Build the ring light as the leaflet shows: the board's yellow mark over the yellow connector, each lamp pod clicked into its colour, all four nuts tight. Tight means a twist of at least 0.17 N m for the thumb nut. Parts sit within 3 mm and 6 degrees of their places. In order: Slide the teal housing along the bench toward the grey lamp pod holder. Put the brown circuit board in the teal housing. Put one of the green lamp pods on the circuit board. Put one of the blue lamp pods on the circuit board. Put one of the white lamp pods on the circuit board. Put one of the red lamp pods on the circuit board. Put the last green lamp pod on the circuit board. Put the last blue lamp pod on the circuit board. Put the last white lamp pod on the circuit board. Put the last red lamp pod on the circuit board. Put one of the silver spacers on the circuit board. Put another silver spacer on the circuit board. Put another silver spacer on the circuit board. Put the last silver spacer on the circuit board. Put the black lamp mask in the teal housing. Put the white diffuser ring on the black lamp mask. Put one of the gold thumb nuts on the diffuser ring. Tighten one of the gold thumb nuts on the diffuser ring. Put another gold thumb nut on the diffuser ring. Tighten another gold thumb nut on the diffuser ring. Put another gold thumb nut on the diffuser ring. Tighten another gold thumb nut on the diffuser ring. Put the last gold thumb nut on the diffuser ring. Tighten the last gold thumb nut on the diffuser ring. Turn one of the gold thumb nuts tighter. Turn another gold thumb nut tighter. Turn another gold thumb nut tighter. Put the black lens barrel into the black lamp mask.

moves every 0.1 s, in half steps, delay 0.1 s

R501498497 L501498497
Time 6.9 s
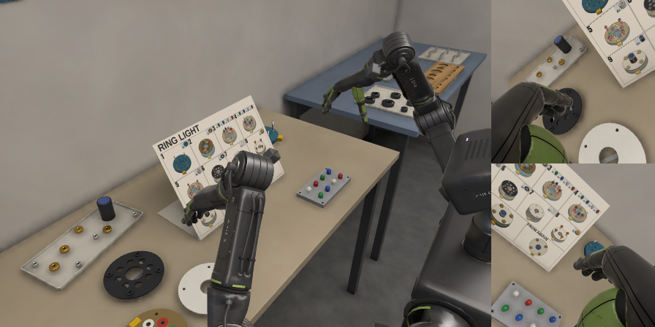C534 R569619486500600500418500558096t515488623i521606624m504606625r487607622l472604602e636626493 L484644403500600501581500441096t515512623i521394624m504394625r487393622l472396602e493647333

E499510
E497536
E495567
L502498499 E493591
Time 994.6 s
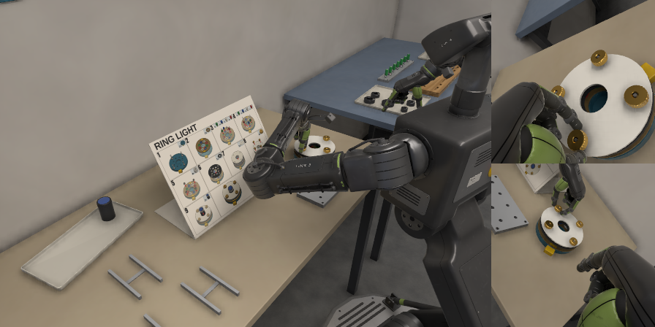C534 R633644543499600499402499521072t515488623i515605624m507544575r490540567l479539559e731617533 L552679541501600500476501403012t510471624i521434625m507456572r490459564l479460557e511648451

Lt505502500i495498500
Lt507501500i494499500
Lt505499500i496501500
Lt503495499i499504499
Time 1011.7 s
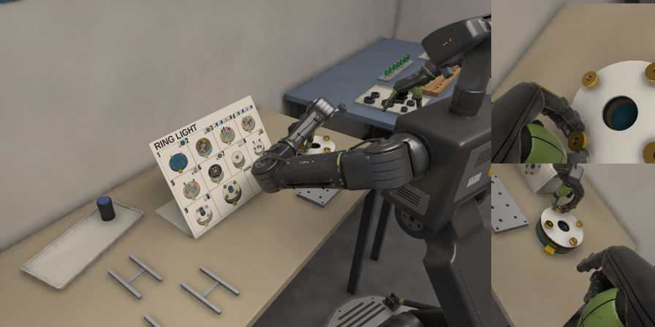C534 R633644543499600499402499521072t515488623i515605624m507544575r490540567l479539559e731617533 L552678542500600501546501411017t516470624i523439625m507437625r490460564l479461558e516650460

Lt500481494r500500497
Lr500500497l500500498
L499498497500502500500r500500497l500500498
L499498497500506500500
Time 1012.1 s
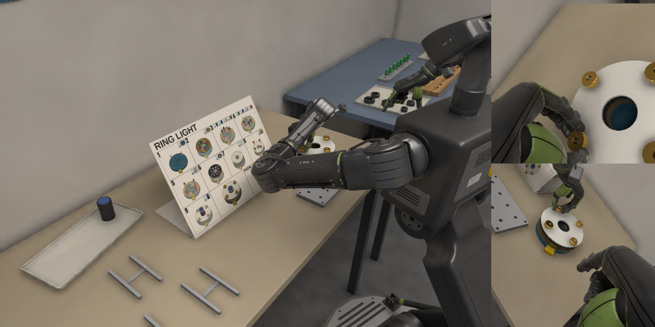C534 R633644543499600499402499521072t515488623i515605624m507544575r490540567l479539559e731617533 L552678542500600501546501411016t516470624i524440625m506438626r490460560l479460554e516650460

L499498497500510500500m500511495r500499497l500499498
L499498497500512500500
L499498497500512500500
L499498497500512500500t500480493i498509497r500499499l500499499
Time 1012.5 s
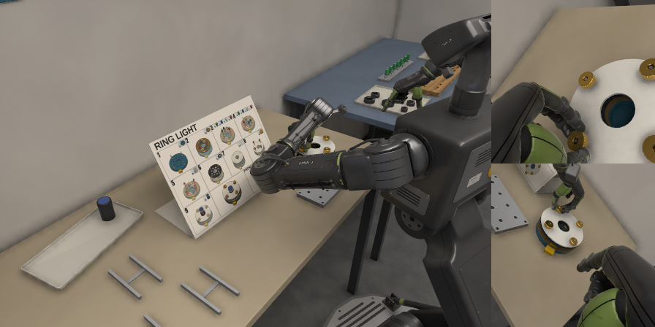C534 R633644543499600499402499521072t515488623i515605624m507544575r490540567l479539559e731617533 L552678542500600501539500408016t516470624i524440625m506438625r490459557l479459552e516650459

L499498497500512500500t500479493m499512495
L499498497500512500500r500499499l500499499
L499498497500512500500t500478493r500499499e493492493
L499498497501512498500
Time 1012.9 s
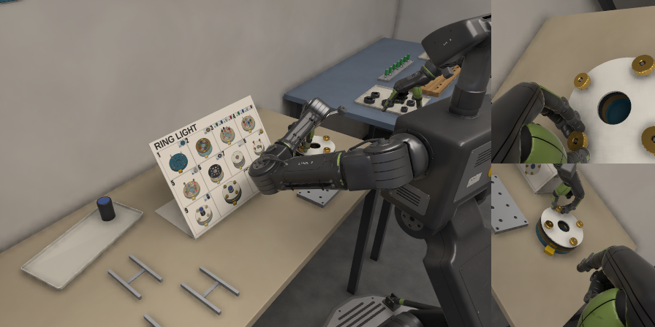C534 R633644543499600499402499521072t515488623i515605624m507544575r490540567l479539559e731617533 L552678542500600500530500405016t516470624i524440625m506438625r490458556l478458551e515649458

L499498497501510498500
L499498497500512500500
L499498497500512500500
L499498497500512500500
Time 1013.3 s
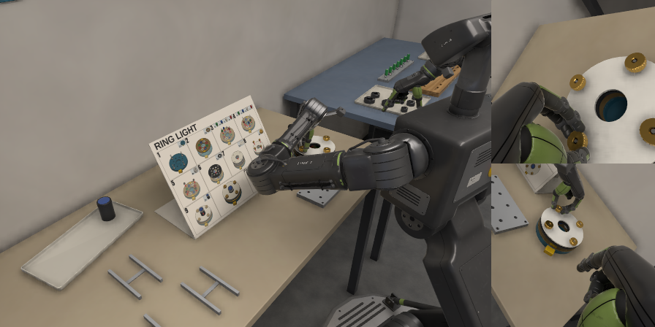C534 R633644543499600499402499521072t515488623i515605624m507544575r490540567l479539559e731617533 L552678542500600500522500402016t516469624i523440625m506438625r490458556l478458551e513648456

L499498497500512500500
L499498497500512500500
L499498497500512500500
L499498497501512498500
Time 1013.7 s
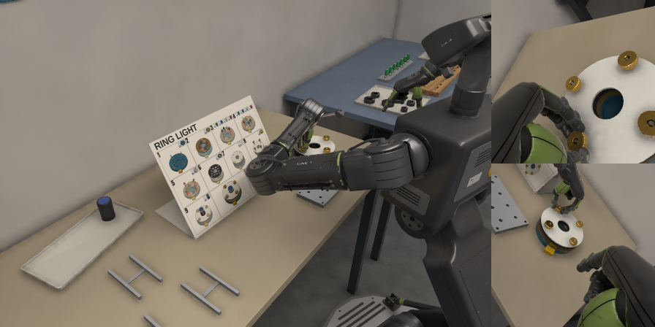C534 R633644543499600499402499521072t515488623i515605624m507544575r490540567l479539559e731617533 L552678542500600500513500401016t516469624i523440625m506438625r490458556l478458551e513648455

L499498497501512498500
L499498497500510500500
L499498497500510500500t499478492r499499500
L499498497500512500500
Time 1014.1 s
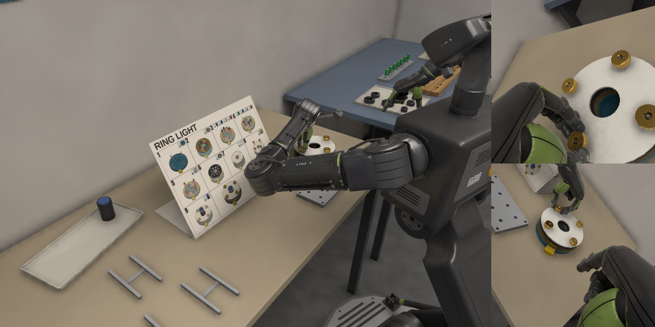C534 R633644543499600499402499521072t515488623i515605624m507544575r490540567l479539559e731617533 L552678541501600500504500400016t516469624i523440625m506438625r490458556l478458551e512648454

L499498497500512500500
L499498497500512500500
L499498497500512500500t499477492m500513494
L499498497501512498500i499509497
